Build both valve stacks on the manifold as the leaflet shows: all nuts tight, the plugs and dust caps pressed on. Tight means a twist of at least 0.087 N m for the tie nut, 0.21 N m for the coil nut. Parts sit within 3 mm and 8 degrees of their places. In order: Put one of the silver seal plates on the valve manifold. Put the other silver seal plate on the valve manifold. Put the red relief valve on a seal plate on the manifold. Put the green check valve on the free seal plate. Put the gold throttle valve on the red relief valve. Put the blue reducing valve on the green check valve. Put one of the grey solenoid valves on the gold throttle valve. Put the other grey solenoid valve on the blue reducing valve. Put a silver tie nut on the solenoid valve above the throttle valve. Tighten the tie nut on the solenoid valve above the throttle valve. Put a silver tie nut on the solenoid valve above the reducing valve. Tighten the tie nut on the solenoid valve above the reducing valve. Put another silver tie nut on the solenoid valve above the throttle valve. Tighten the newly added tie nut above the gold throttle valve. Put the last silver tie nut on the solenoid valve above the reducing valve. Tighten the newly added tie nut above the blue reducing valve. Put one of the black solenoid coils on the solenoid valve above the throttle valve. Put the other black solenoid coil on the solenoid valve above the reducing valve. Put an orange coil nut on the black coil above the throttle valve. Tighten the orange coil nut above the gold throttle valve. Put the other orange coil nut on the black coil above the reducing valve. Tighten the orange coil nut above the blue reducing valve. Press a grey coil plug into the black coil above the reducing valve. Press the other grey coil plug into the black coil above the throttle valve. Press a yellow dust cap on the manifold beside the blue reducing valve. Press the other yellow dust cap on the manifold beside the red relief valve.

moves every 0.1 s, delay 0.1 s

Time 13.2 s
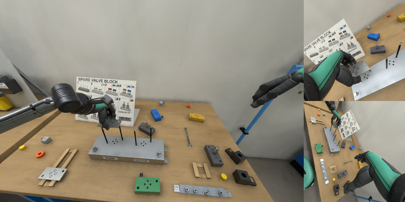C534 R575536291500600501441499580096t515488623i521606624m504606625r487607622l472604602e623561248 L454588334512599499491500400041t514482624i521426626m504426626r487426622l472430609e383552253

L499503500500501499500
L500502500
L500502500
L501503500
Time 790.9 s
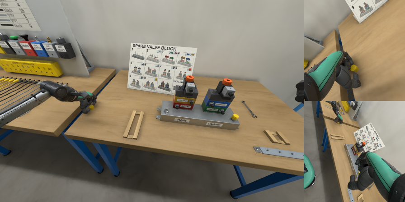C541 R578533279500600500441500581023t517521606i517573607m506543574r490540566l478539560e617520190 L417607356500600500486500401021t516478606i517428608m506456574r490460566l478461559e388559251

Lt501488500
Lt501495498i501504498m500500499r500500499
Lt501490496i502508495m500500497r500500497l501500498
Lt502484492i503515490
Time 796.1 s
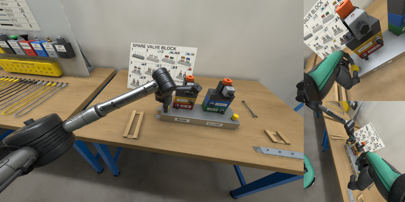C541 R578532279500600500441500581023t517521606i517573607m506543574r490540566l478539560e617520190 L519589340503600497486497401008t518469606i518438608m506455562r490457556l478458551e438560282

L500504500
L500503499500500499500
hold
hold
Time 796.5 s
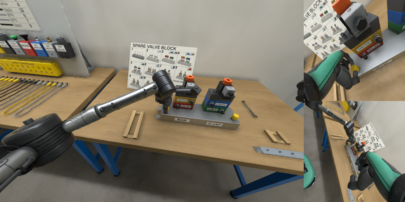C541 R578532279500600500441500581023t517521606i517573607m506543574r490540566l478539560e617520190 L519591340504600497486497401008t518469606i518438608m506455562r490457556l478458551e437560282

hold
L500500500
L500502500
L499503500501500500500
L499504500
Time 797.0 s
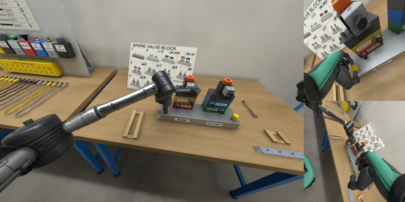C541 R578532279500600500441500581023t517521606i517573607m506543574r490540566l478539560e617520190 L519591340504600497486497401008t518469607i518438608m506455563r490457556l478458551e437560282

L499505500
L499506500
L500507500
L500500500500500500500t501485493i503515492
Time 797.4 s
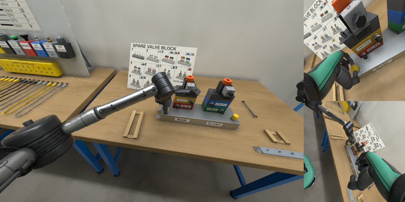C541 R578532279500600500441500581023t517521606i517573607m506543574r490540566l478539560e617520190 L519592341504600498486498401008t518469606i518437608m506455563r490457556l478458551e437561282

hold
hold
hold
hold
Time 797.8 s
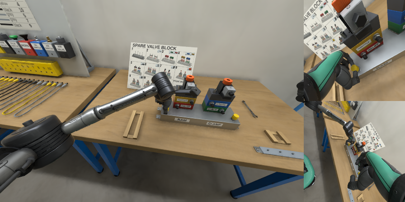C541 R578532279500600500441500581023t517521606i517573607m506543574r490540566l478539560e617520189 L519592340504600498486499401008t518469607i518438608m506455562r490457556l478458551e437561282

hold
L500499500499500500500
L500498500
hold
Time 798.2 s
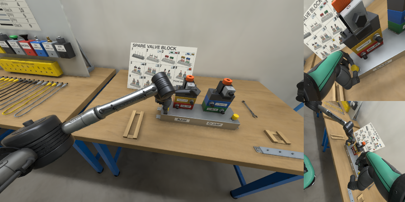C541 R578532279500600500441500581023t517521606i517573607m506543574r490540566l478539560e617520189 L519592340504600497486498401008t518469607i518438608m506455562r490457556l478458551e437561282

hold
Lt500492497i501508497
Lt501500500i500501500
Lt500501500i500499500
Lt500502500i500498500
Lt500502499i500498499
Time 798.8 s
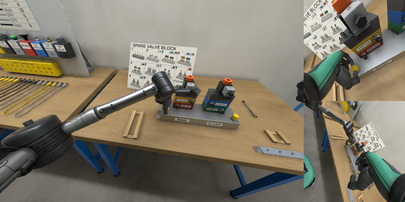C541 R578532279500600500441500581023t517521606i517573607m506543574r490540566l478539560e617520190 L519591340504600497486498401010t518470607i518436609m506455562r490457556l478458551e437560282

Lt500503499i500497499
Lt499508500i499492499m500501504r500501504l501502502
Lt499507500i499492500m500501506l501503503
Lt499505500m500499507r500502507l500502505
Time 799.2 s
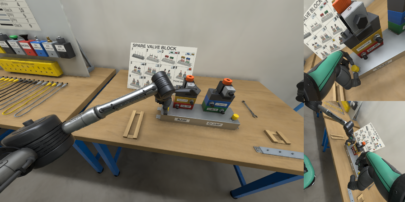C541 R578532279500600500441500581023t517521606i517573607m506543574r490540566l478539560e617520190 L519591341504600497486498401020t517478607i517429607m506456566r490458559l479460553e437560282

Lm500500506l500501504
Lm500500505r500499503
Lm500501504r500500502l501500502
Lr500500502
